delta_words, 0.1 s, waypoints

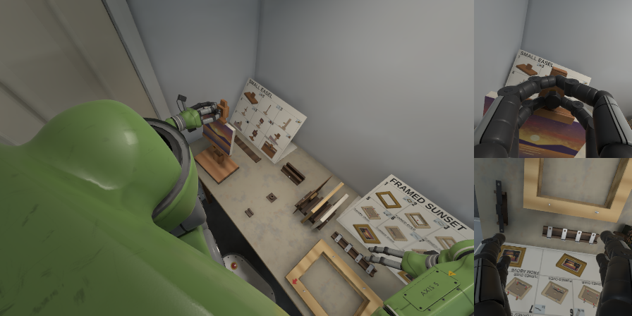R 495 672 29, 0 100 0, -75 0 66, 126, tips 18 -74 147, 18 74 147, -18 74 147, -18 -74 147. L -92 488 580, 72 16 67, 68 -32 -66, 0, tips 19 7 142, 18 -3 140, -18 -17 146, -18 17 146. Base. Head 42 55. Camera 853, 0 82 57, 100 0 0

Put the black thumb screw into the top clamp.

R right 0 tipaway 0i500500500 L right 7 down 2 near 8 tipaway 30 cw 7 tipleft 27 open 1t500486492i500519487m500536479r500464479 B500500500 E497500
